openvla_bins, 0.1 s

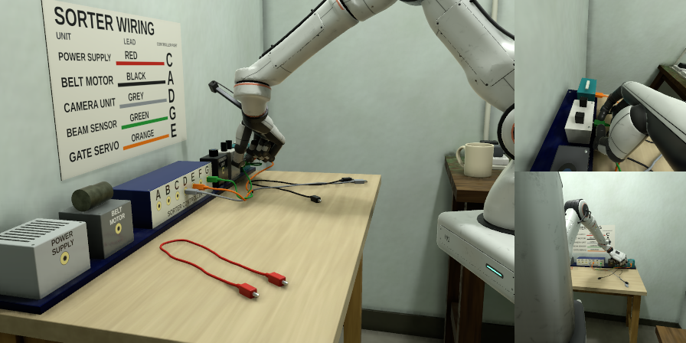R -42 -14 1354, -34 85 40, 54 -18 83, 0, tips 20 52 154, 27 79 158, 10 64 89, -15 61 79, -32 60 71. Base. Camera 303, -3 -98 -20

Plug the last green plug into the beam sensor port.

128 128 128 128 131 129 0 128 128 128 128 128 128 128 128 128 128 128 128 128 128 128 128 128 128
